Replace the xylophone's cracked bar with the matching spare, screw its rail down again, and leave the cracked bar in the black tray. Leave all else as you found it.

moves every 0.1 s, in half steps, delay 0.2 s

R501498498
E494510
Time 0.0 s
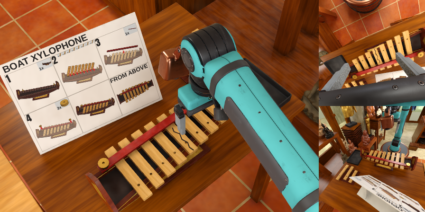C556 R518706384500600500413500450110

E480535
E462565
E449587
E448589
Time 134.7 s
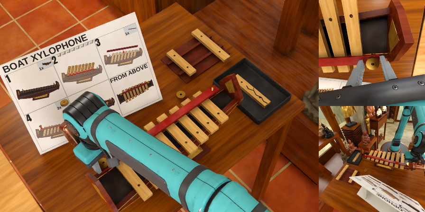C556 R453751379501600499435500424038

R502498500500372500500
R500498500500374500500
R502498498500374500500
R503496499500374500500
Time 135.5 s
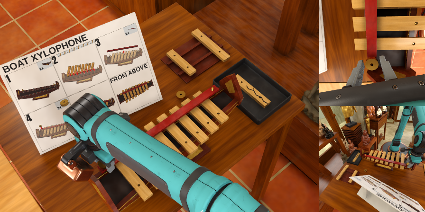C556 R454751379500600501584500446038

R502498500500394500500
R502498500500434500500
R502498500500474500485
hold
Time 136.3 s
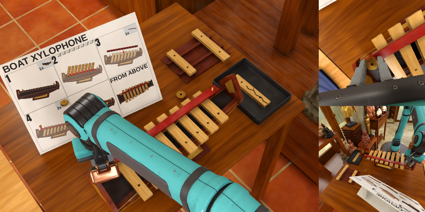C556 R453751379499600500595501532027

R504498499500602500500
R504498499500622500500
R502498500500628500500
R502498500500630498500
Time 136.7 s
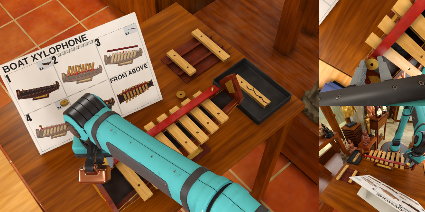C556 R453751379499600501600501490027

R502498499499630498500
R503498501500628500500
R501498501501628501500
R502498501502628501500
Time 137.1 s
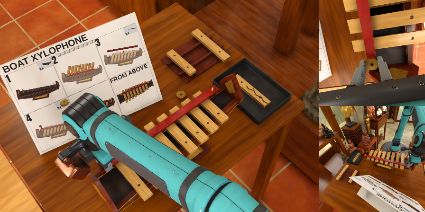C556 R453751379501600500562499421027

R502498501502628501500
R502496500500628500500
R502496502500628500500
R502496501502628500500
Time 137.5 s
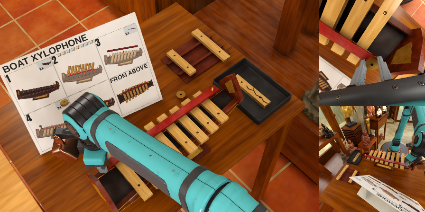C556 R453751379501600499486500401027

R501496502502628499500
R501496502502630499500
R501496501501630499500
R501496503503628499500
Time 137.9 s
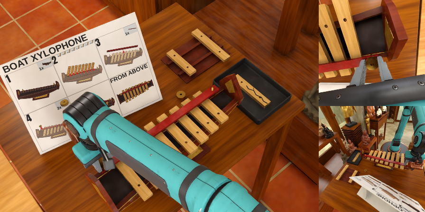C556 R453751379500600499419500441027

R501496503503628499500
R502496502502628498500
R502498504502628500500
R503498503502628499500
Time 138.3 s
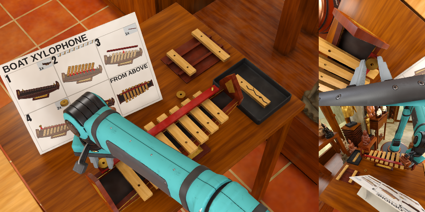C556 R453751379500600498402500518027

R504498503502628499500
R503498503502630499500
R503498503501628498500
R504498502500628500500
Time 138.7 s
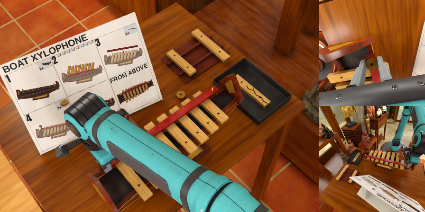C556 R453751379499600499444500583027

R504498501500628500500
R504498500500618500500
R504498502500580500500
hold
